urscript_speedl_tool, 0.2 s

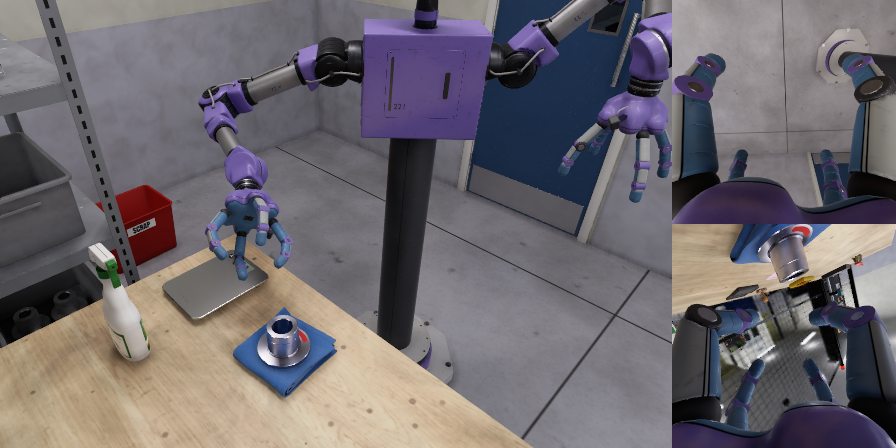R -179 630 798, 16 24 -96, 42 -89 -16, 100, tips 0 -60 179, 60 0 179, 0 60 179, -60 0 179. L 632 517 972, 0 100 0, -100 0 5, 195, tips 0 110 179, 110 0 179, 0 -110 179, -110 0 179. Camera 816, 0 57 82, 100 0 0

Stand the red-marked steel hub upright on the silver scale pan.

speedl(in_tool([-0.004, 0.013, 0.007, 0.32, -0.35, 0.12]), a=5) # right
rq_move(125) # right
set_thumb([0.000, 0.000, 0.000]) # right
set_index([0.000, 0.000, 0.000]) # right
set_middle([0.000, 0.000, 0.000]) # right
set_ring([0.000, 0.000, 0.000]) # right
speedl(in_tool([0.000, 0.000, 0.000, 0.00, 0.00, 0.00]), a=5) # left
rq_move(0) # left
set_thumb([0.000, 0.000, 0.000]) # left
set_index([0.000, 0.000, 0.000]) # left
set_middle([0.000, 0.000, 0.000]) # left
set_ring([0.000, 0.000, 0.000]) # left
